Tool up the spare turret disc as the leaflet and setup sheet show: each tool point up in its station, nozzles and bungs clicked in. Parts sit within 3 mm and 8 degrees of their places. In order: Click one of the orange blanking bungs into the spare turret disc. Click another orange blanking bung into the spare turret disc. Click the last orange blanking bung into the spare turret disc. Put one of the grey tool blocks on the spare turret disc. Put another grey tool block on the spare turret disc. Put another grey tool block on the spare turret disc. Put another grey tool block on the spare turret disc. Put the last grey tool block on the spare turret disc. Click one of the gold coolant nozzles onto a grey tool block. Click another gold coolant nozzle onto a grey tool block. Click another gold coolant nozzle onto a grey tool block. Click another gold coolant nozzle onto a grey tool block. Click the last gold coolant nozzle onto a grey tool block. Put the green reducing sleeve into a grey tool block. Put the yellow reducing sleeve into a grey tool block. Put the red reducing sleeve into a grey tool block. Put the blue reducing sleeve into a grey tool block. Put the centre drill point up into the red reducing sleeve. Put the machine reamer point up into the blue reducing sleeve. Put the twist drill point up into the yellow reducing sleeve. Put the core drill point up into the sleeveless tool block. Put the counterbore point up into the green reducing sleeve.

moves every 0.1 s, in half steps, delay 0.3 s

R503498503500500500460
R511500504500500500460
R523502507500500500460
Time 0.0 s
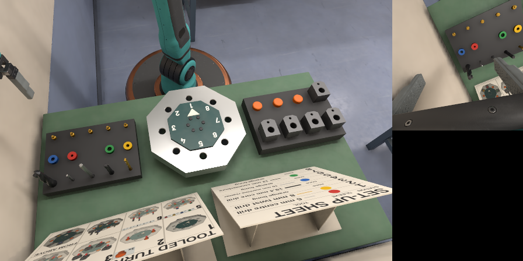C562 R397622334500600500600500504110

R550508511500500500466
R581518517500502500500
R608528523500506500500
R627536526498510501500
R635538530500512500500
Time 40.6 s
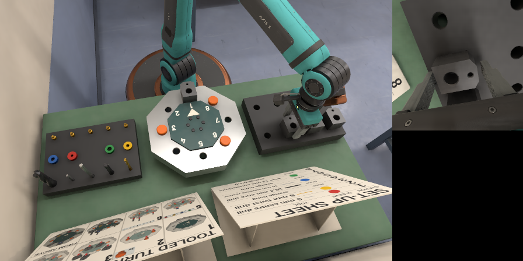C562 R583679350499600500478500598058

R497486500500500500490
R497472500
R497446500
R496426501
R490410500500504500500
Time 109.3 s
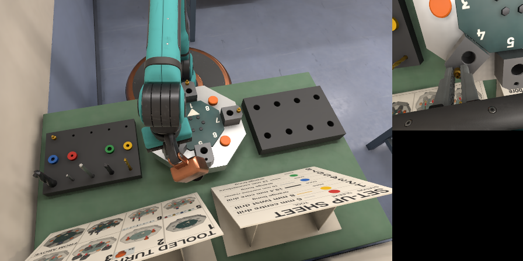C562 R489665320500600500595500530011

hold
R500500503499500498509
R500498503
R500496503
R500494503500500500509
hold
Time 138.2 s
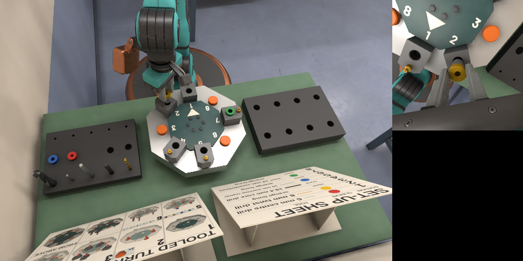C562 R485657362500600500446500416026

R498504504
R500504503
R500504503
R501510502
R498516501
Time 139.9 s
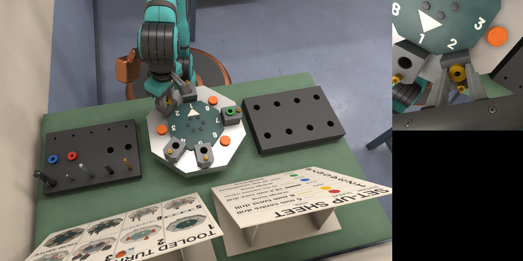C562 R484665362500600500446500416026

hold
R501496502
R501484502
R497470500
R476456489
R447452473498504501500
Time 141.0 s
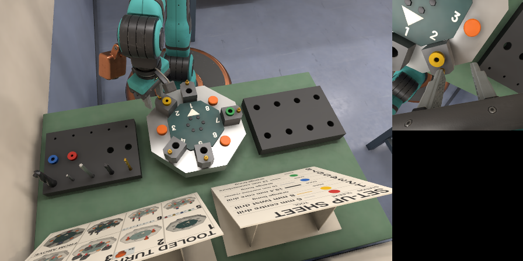C562 R471658355501600500442500419041

R368540442500520503500
R368540442498520501500
R370540441498520501500
R375540441498520501500
R385542444500520503500
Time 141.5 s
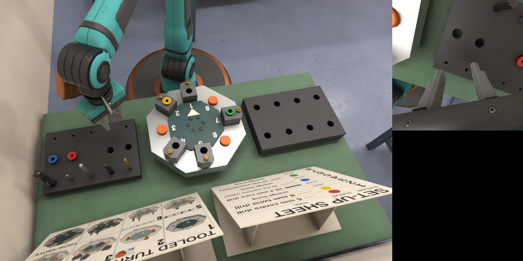C562 R441666340501600500430501429041

R401542451500514503500
R420542462500510503500
R449538475
R472530484
R491516492
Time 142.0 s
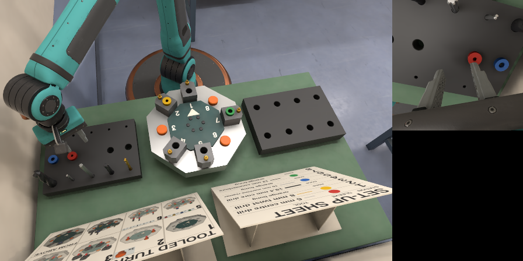C562 R417676327501600500421501438041

hold
hold
hold
hold
R503512500
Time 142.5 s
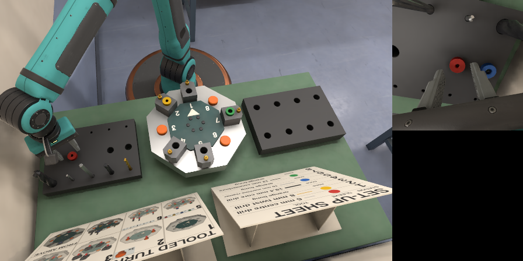C562 R413680325500600500421500439041

R503526500
R502534499
R500528500
hold
R501504502
hold
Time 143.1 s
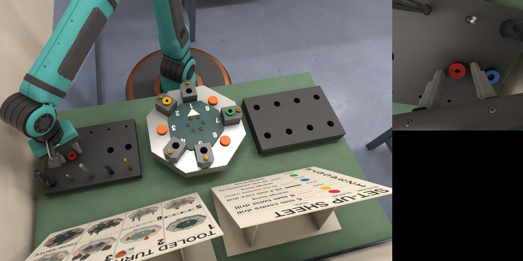C562 R413686324500600500421500439041

hold
R501498502500500500460
hold
hold
hold
R501490502
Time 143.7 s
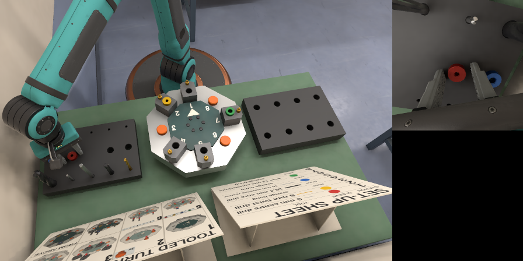C562 R413686324500600500421500439026

R501478502
R504456502
R504434502
R516422507
R535418521
R566426537500502500500
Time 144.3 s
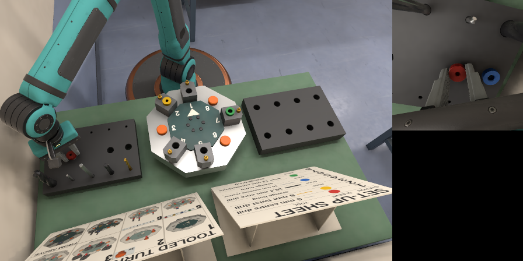C562 R413682324500600500421500439026

R595438551500504500500
R616448561500506500500
R627456565500506500500
R628458566500508497500
R629460571500508497500
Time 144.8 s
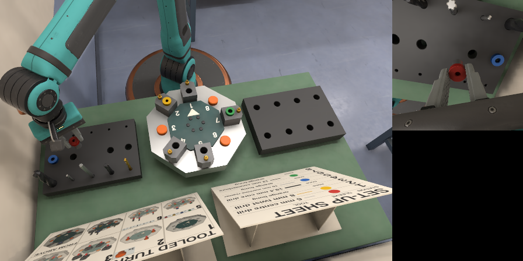C562 R426666331499600500420499440026

R626458573500508497500
R623454573502506499500
R621454570502506499500
R619456571502508499500
R619460571500508497500
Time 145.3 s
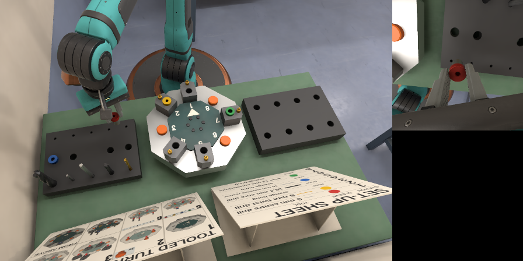C562 R454657347499600499416499446026

R619462568500508497500
R620474565500506497500
R621490561500506497500
R606514555500504497500
R579538544500504497500
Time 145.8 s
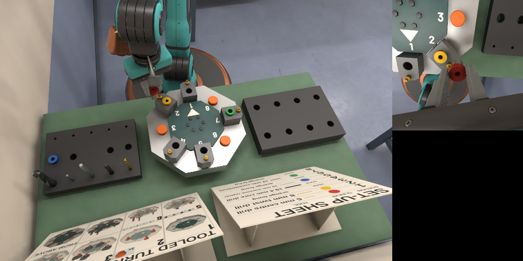C562 R481648363499600500413499451026

R548550531
R525544518
R511528507
R504514502
hold
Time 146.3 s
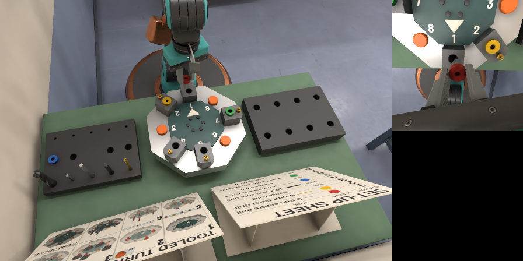C562 R500654373500600500411500454026

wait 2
R498498501
R500500500
R500502500
R500502503
R500502503
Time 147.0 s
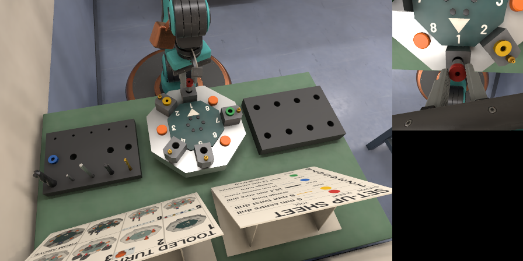C562 R501657374500600500411500454026

R500504503
R501506502
R500510503
R500514503
R497520503
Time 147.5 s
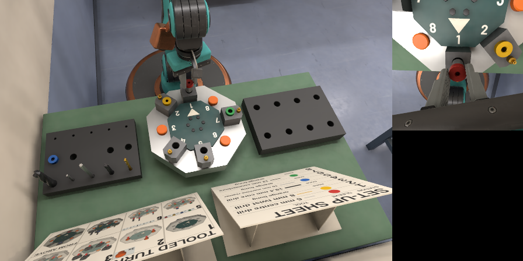C562 R501658374500600500411500454026

R500524503
R500522503
R500520503
R500516503
R500510503
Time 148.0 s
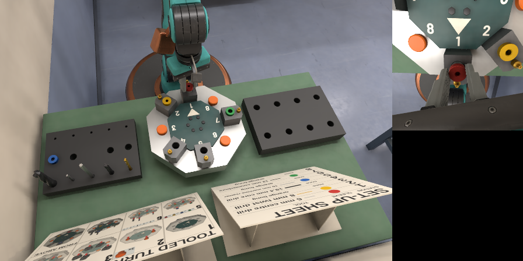C562 R501663374500600500411500454026

hold
hold
R500500503500500500515
hold
hold
hold
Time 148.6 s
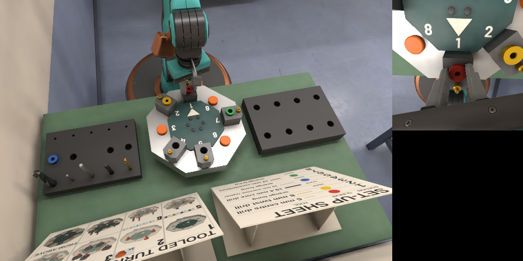C562 R501665374500600500411500454026

R500492500
R501480502
R493460498
R478438489
R449436475500504500500
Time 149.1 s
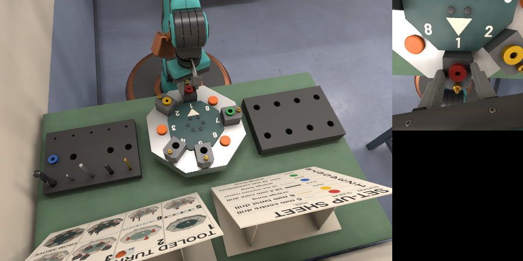C562 R501664374500600500411500454041

R410456459500510500500
R385486446501514502500
R376510438501516502500
R377524437500518503500
R374530442498518501500
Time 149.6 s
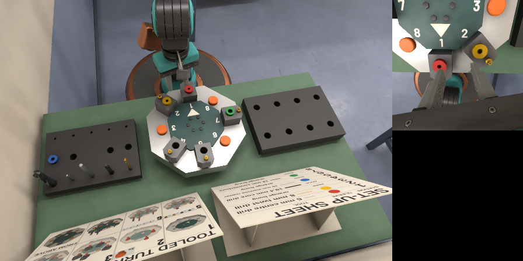C562 R487654367501600500409501458041

R372530447500518503500
R371530445500518503500
R373532441500518503500
R374530440500518503500
R374530440500518503500
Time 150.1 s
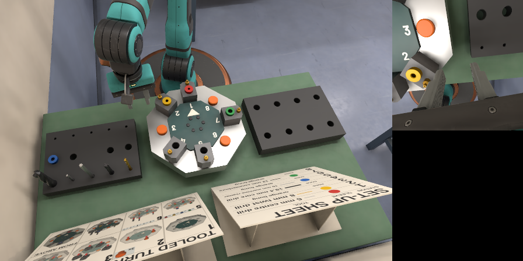C562 R459660353501600500404501470041

R373530438500518503500
R373532438498518501500
R373532435498518501500
R374532437498516501500
R377534440500514503500
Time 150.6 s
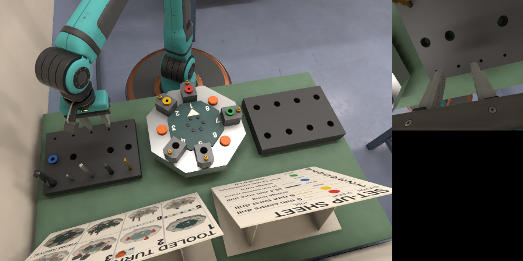C562 R431667338501600500401501484041

R390536447500512503500
R412538455500508503500
R439536469
R466530484
R483520495
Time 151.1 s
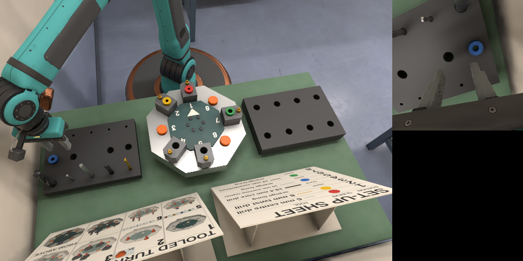C562 R405676324501600500400501494041

hold
hold
hold
R500512500
R497528500
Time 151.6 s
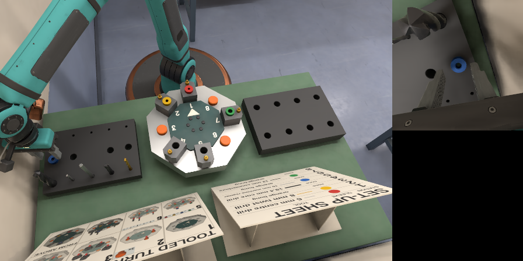C562 R400680322500600500400500495041

R497534500
R498526501
R501514502
hold
hold
hold
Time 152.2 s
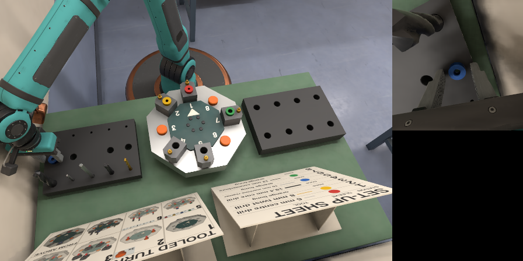C562 R399686321500600500400500495041

R501496502500502500460
hold
hold
hold
R501496502
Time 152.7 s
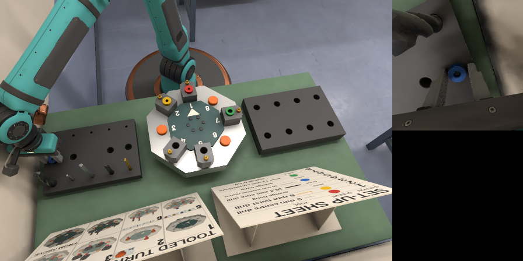C562 R399687321500600500400500496026

R501484502
R501470502
R501444502
R504426499
R524416498500498500500
R554420500500496500500
R592432500500492500500
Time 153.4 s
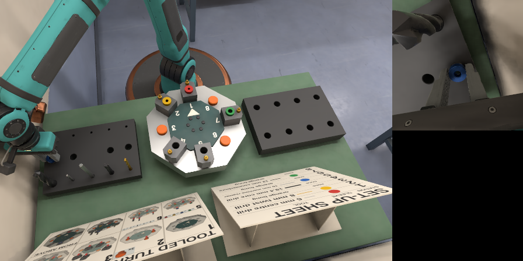C562 R399681321500600500400500496026

R620446499500490500500
R638458499500486500500
R644466500499484498500
R642464504499482498500
R637462505499482498500
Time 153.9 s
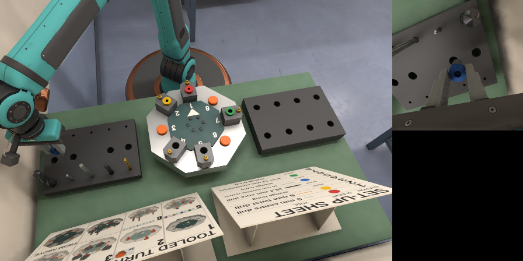C562 R416665321499600500400499491026

R636460503500482497500
R636462503500482497500
R638460502500482497500
R642458504499482498500
R643460502500482500500
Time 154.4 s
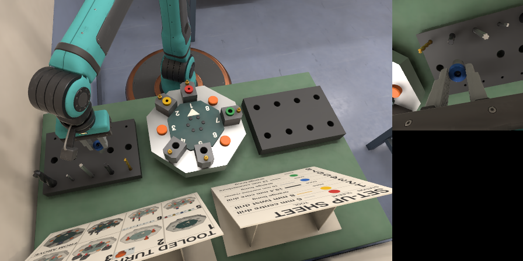C562 R448657321499600500403499477026

R645462501500482500500
R642468501500482497500
R641472502500484497500
R639488501500484497500
R632508498499486498500
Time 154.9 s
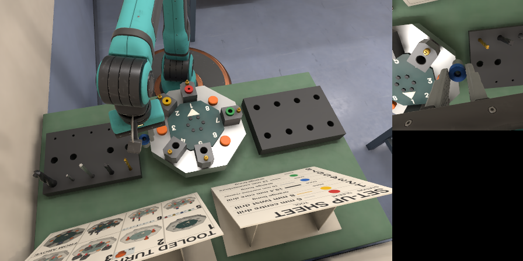C562 R480649322499600500407499464026

R605534500500490497500
R572550503500494497500
R539548504
R518536503
R505518503
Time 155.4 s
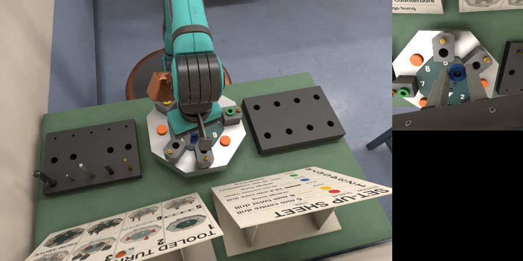C562 R508650322499600500411499454026

hold
R500500503
hold
hold
R500500500
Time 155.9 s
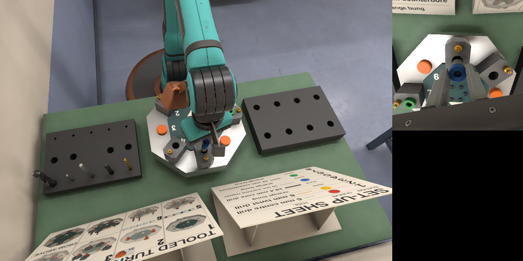C562 R512657323500600500411500454026

R502502499
R502504499
R500504500
R500504503
R500504503
R500504503
R500504503
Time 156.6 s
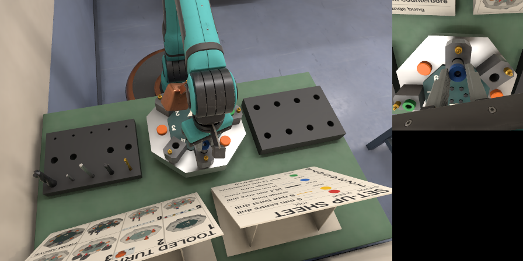C562 R512658322500600500411500454026

R500512503
R500520503
R501528502
R501526502
R500520503
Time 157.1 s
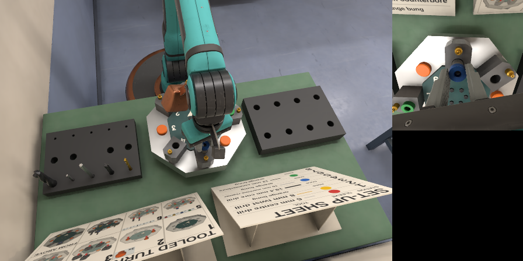C562 R512660322500600500411500454026

R500514503
hold
R500502503
hold
hold
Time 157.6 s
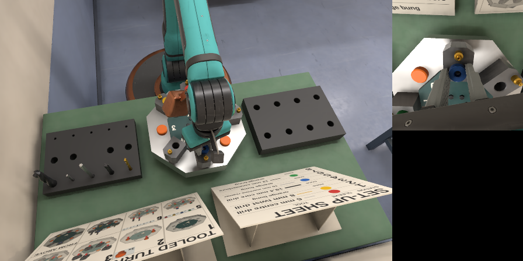C562 R512665322500600500411500454026

R500502503500500500515
hold
hold
hold
R500490500
R500476500
